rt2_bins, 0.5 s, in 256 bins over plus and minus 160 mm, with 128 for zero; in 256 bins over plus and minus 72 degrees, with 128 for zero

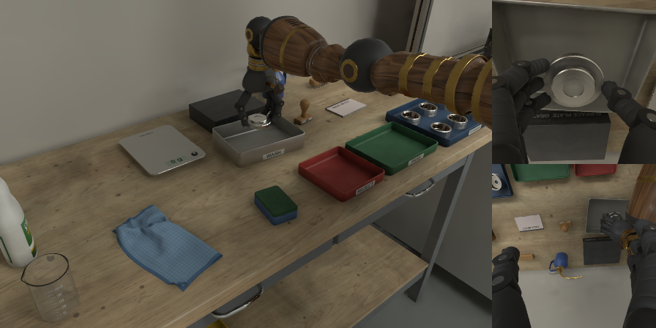R 670 21 1342, 0 0 -100, 0 100 0, 126, tips 0 -75 145, 23 74 147, 0 74 147, -23 74 147. L 768 183 992, 1 0 -100, 13 99 0, 66, tips 0 42 145, 23 -35 146, 0 -42 146, -23 -35 146. Camera -29 841 1522, 66 -51 -55, -61 -79 1

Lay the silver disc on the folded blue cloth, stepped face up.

0 128 128 128 128 128 128 0 128 128 128 128 128 128 128 128 128 128 128 128 107 169 131 127 128 146 151 128 128 128 128 128 128 128 128 128 128 128 128
